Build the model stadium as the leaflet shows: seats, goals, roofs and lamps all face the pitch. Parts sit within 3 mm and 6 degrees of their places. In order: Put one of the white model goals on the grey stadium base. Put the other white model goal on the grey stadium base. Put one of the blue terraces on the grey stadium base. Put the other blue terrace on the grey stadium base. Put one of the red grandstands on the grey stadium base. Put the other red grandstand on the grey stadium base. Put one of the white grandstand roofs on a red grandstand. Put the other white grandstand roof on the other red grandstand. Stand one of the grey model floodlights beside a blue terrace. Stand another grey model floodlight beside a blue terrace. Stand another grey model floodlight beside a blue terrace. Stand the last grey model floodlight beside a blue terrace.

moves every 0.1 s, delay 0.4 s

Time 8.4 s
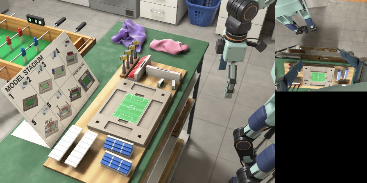C542 R572677459500600500493500400138e647582497

hold
B503502500
B511506500
B521513500
B531519501
B540524501
B547528501
B552531501
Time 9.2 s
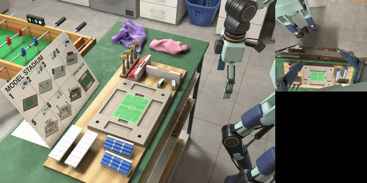C542 R568677457500600500493500400138e642582495

B554533501
B555533501
B553532501
B550530500
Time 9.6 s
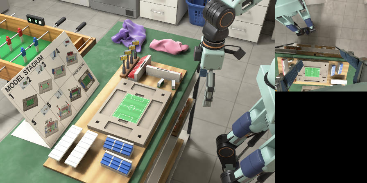C542 R548677446500600500494500400138e622582485

B544527500
B536522501
B528517501
B518511500
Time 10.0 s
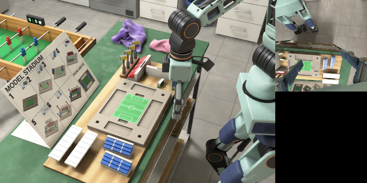C542 R523677433500600500494500400138e597582472

hold
hold
hold
hold
